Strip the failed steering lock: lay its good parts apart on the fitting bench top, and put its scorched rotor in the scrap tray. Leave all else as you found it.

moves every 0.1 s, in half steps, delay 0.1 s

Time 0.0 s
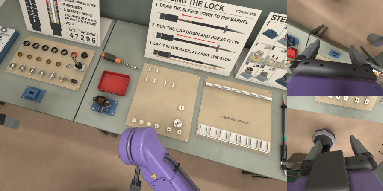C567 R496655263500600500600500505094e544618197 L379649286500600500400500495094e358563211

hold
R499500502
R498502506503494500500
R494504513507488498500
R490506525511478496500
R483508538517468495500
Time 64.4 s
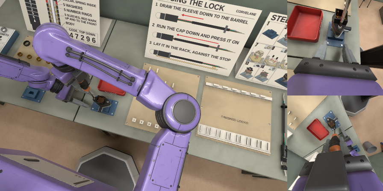C567 R447640319500600498440499420030e518608284 L439689322574564479472500404050e351586321

hold
hold
R502498501
R502492501500506500500
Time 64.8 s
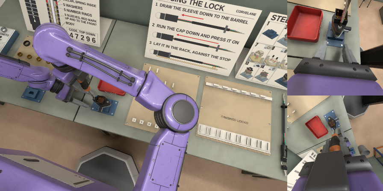C567 R447640319501600498447499415030e518609284 L439690322574564479472500404050e351586321

R500492500500548500500
R498494499500598500500e507454491
R498496499500632500500
R500498500500646500500e509436482
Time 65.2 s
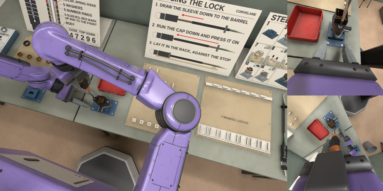C567 R447640319500600498428499431030e519605283 L439690322574564479472500404050e351586321

R500498500502648501500
R500498500502650501500e505434478
R499498502500648500500
R499498502500648500500e493434477
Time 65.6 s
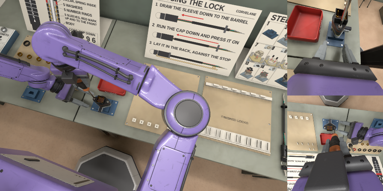C567 R446640319498600499403499523030e520591279 L439690322574564479472500404050e351586321

R500498503500648500500
R500498500500650500500e487436472
R502498501500650500500
R500498500499650502500e474436469
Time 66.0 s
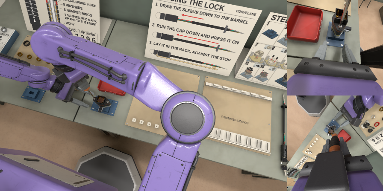C567 R446640320498600500447499585030e519582275 L439690322574564479472500404050e351586321

R502498501500650500500
R502498501500650500500e463438466
R502498501500648500500
R502498501500648500500
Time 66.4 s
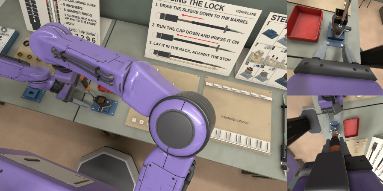C567 R446640320499600501534499594030e513570270 L439690322574564479472500404050e351586321

R503498500500648500500e446446462
R503498500500650500500
R503500500500650500500e440456463
R503500500500650500500
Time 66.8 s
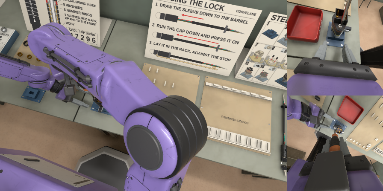C567 R447639320500600502595499533030e504561263 L439690322574564479472500404050e351586321

R501498498500648500500
R501500498500640500500e435474463
R500506500502598501500
R500512500500544500500
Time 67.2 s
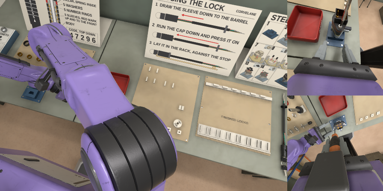C567 R447640320502600500585499447030e492554256 L439690322574564479472500404050e351586321

R500512500501466498500
R500506500500406500500
R500506500500366500500e568528536
R502506501500352500500
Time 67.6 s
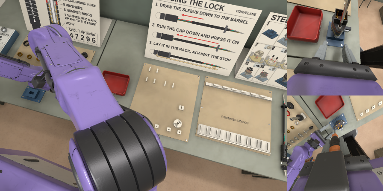C567 R447640320502600501586499448030e492555256 L439689322574564479472500404050e351586321

R502506501498348499500
R502506501498348499500e569550545
R500506500498348499500
R500506500500348500500e561562546
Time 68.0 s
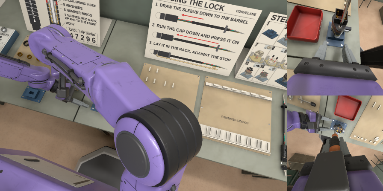C567 R447640320500600503590499543030e507563265 L439689322574564479472500404050e351586321

R500506500500348500500
R500506500500348500500e549570541
R500506500498348499500
R500506500498346499500e534574537
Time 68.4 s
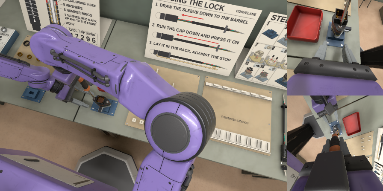C567 R446640320498600502523498597030e515574271 L439690322574564479472500404050e351586321

R500506500498346499500
R501506498500348500500e524574534
R501506498500348500500
R503506500500348500500e515574530
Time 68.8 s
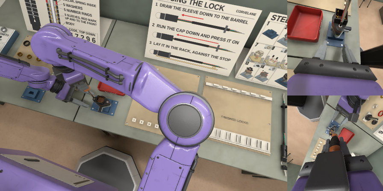C567 R446640320498600500447499585030e519582275 L439690322574564479472500404050e351586321

R503506500500348500500
R503504500500348500500e503576525
R503504500500348500500
R502504501500348500500e497574520
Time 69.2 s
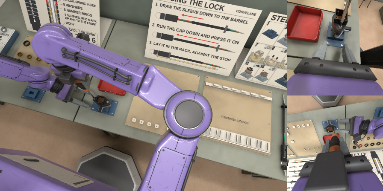C567 R446640319499600499401499511030e520594280 L439690322574564479472500404050e351586321

R503504502500348500500
R503504502500356500500e489570517
R503504502500398500500
R502504501500446500500
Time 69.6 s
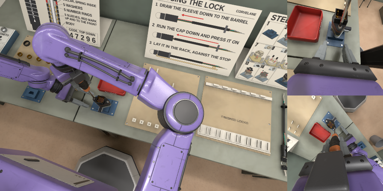C567 R447640319500600498428499430030e519605283 L439690322574564479472500404050e351586321

R502504501500480500500
hold
hold
R502494501500514500500
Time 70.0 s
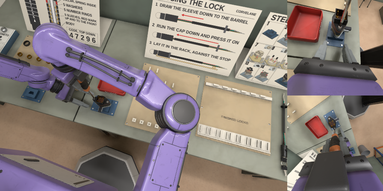C567 R447640319501600498447499415030e519608284 L439690322574564479472500404050e351586321

R502484501500534500500
R502476501501568498500
R502474501501600498500e504436485
R503478500502624497500e506428479
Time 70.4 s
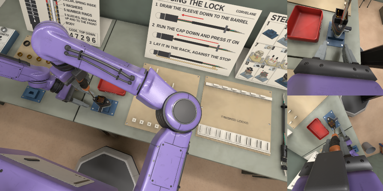C567 R447639320501600498432499426030e519604283 L439690322574564479472500404050e351586321

R504482498501636498500e502428478
R510486497501640498500e504424473
R515490497501640498500e506430469
R518494497502640497500e506432467
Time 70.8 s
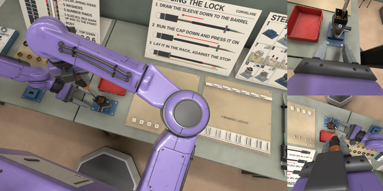C567 R447636319501600498400501495030e519591279 L439690322574564479472500404050e351586321

R519496495502640497500e503436464
R521498493502642497500e501436463
R522498495503642500500e498436460
R522498495503642500500e492436458
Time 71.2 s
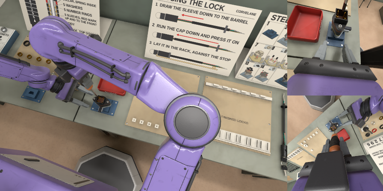C567 R451635319501600499430502571030e520580273 L439690322574564479472500404050e351586321

R522498495503640500500e488438457
R522498495501640498500e484442456
R522498495501640498500e478442457
R522500495501640498500e472444455
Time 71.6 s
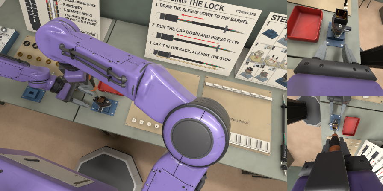C567 R454635318501600500507500600030e519569266 L439690322574564479472500404050e351586321

R521498493503642500500e468446454
R519500495503642500500e462450454
R519500495503640500500e456452455
R517504495501640498500e448456459
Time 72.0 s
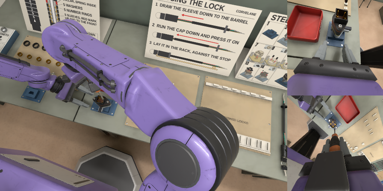C567 R458635317501600500580499560030e514560258 L439690322574564479472500404050e351586321

R514506496501640498500e442460461
R510512497503640500500e433466465
R506516499504638498500e431472468
R503516500503626500500
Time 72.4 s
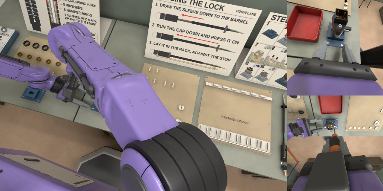C567 R460636316502600499598498480030e504552251 L439690322574564479472500404050e351586321

R502514501503608500500
R502514501503578500500e460492489
R503514500501548498500e483498499
R501516498500522500500e502504507
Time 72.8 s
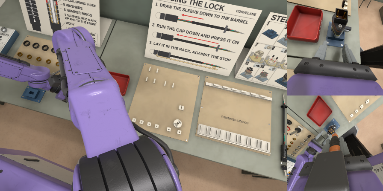C567 R461639316502600500564499423030e494550247 L439690322574564479472500404050e351586321

R501518498500500500500e516508512
R500514500500454500500e536512519
R500508500500406500500e557518525
R499508502499372502500e573526530
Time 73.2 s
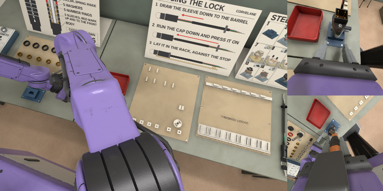C567 R461641316502600500562499422030e496550249 L439689322574564479472500404050e351586321

R499508502499358502500e579534535
R500508503499356502500e578540537
R499506502500354500500
R499506502499354502500
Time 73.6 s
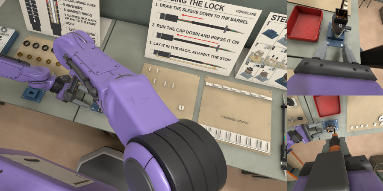C567 R461641316502600501599498488030e508555254 L439690322574564479472500404050e351586321

R499506502499362502500
R499506502499402502500
R499506502500448503500
hold
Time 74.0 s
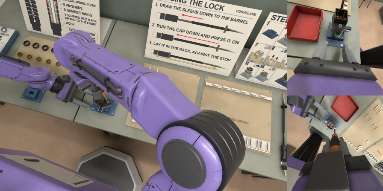C567 R461641316501600502578498562030e517562259 L439690322574564479472500404050e351586321

hold
hold
R499506502499452502500
R498506499499404502500
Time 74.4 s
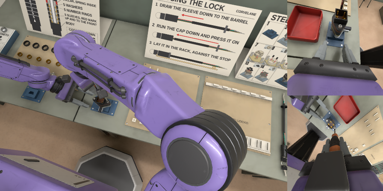C567 R461641316500600502573498568030e518563259 L439689322574564479472500404050e351586321

R498506499499370502500e549558531
R498506499499360502500
R498506499499358502500
R500506500498356503500e539570531
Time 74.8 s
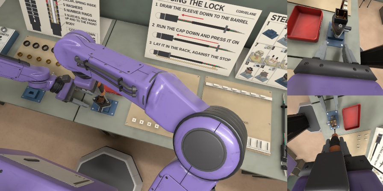C567 R460641316500600502518498598030e524570263 L439690322574564479472500404050e351586321

R498506499499356502500
R500506500499356502500e526572531
R501506498499356502500
R501506498499358502500e517568527
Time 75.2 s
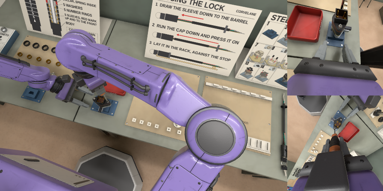C567 R460641316499600500438499578030e530580268 L439690322574564479472500404050e351586321

R501506498499358502500
R500506500500356500500e507570526
R502506501500356500500
R502506501499356502500
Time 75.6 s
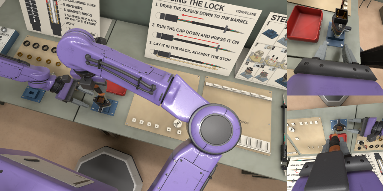C567 R460641316499600498400500505030e532591272 L439690322574564479472500404050e351586321

R502506501499356502500e502570520
R502506501500364503500
R502506501500404503500
R500506500500450503500
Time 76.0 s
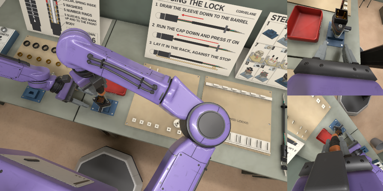C567 R461641316501600498430500429030e532601276 L439689322574564479472500404050e351586321

hold
hold
hold
R499498502
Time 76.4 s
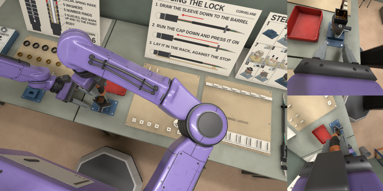C567 R461641316501600499446500416030e532604276 L439690322574564479472500404050e351586321

R499492502499506502500
R497490500499548502500e503476492
R498492499500596500500e503454487
R498496499500632500500e505444481
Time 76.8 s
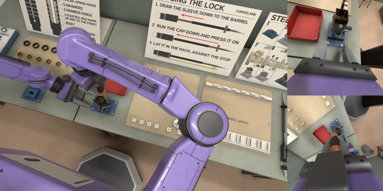C567 R461640316501600498435499424030e532602276 L439690322574564479472500404050e351586321

R500498500500646500500
R500498500502648501500e497436478
R500498500500650500500
R500498500500650500500e492438475
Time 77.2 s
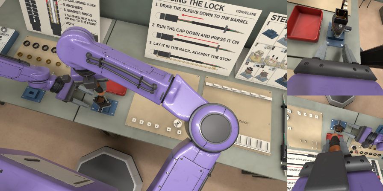C567 R460640316499600498400499500030e532592273 L439690322574564479472500404050e351586321

R499498502500650500500
R499498502500648500500e483438473
R499498502500648500500
R502498501500648500500e474438472
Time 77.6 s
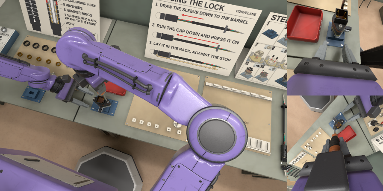C567 R460640316498600500438499579030e530581268 L439690322574564479472500404050e351586321

R502498501500650500500
R502500501500650500500
R502500501500650500500e455438467
R502498501500648500500
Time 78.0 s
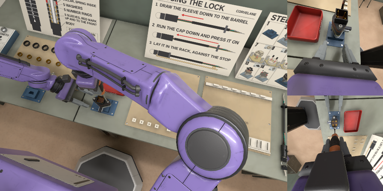C567 R460640316499600502534499594030e522567261 L439690322574564479472500404050e351586321

R502498501500648500500e445444466
R503498500500648500500
R503498500500650500500e433450465
R501498498500650500500
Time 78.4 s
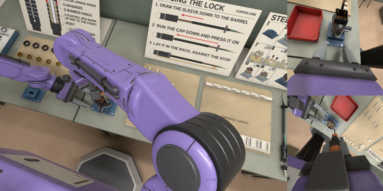C567 R461640316500600502595499533030e512557255 L439690322574564479472500404050e351586321

R501498498500650500500
R501498498500648500500e419466466
R500500500500640500500
R502506501500600500500
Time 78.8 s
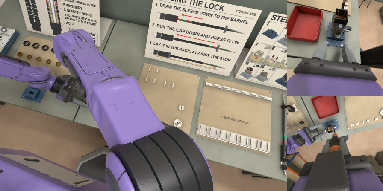C567 R461640316502600501590499456030e502552251 L439690322574564479472500404050e351586321

R502512501500544500500
R501510498500466500500
R501510498502404501500e557518522
R500510500500366500500e579528532
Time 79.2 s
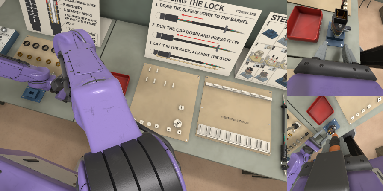C567 R461640316502600501580499441030e495550249 L439689322574564479472501404050e351586321

R500510503500352500500e587538539
R500510503500348500500e583546540
R499510502499346502500e580552541
R499510502499346502500e576556540
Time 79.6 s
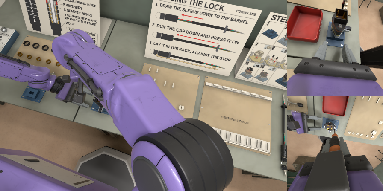C567 R461640316501600502598498522030e508555254 L439690322574564479472500404050e351586321

R499510502499348502500e570560540
R499510502499348502500e566566540
R500510500499348502500e560570537
R500510500499346502500e555572536
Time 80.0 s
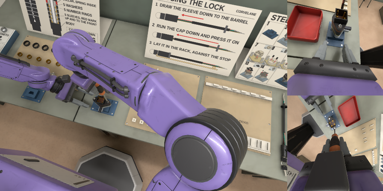C567 R460640316500600502544498590030e520564260 L439690322574564479472500404050e351586321

R500510500498346503500e548572536
R500508500498348503500e539572534
R500508500498348503500e533574532
R500508500499348502500e529574531
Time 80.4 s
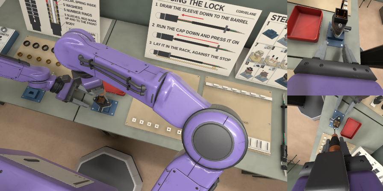C567 R460641316499600500447500585030e529578267 L439690322574564479472500404050e351586321

R500508500499348502500e525576530
R502508501500348503500
R502508501499348504500
R502508501500348503500e513574523
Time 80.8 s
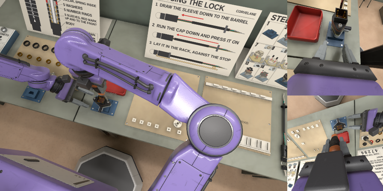C567 R460641316500600498401500512030e531589272 L439689322574564479472500404050e351586321

R502508501500348503500e506576525
R503510502500346503500e505578522
R503510502499356502500e502574520
R502510504500398503500e499554514
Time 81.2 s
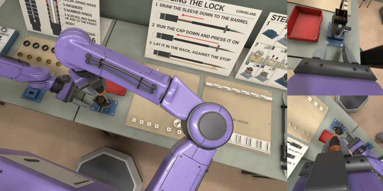C567 R460640315502600498422500438030e532597275 L439689322574564479472500404050e351586321

R500510503500446503500
R500510503
hold
hold
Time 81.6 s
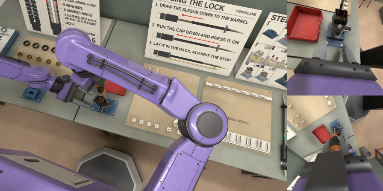C567 R461640316502600499446500416030e531602276 L439689322574564479472500404050e351586321

R496488499
R487468494
R454462484499498502500
R424470473
R415486478e440480527
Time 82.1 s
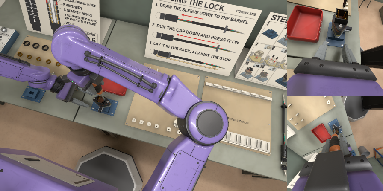C567 R458637315501600498447499415030e530599277 L439690322574564479472500404050e351586321

R428494494
R456498504
hold
hold
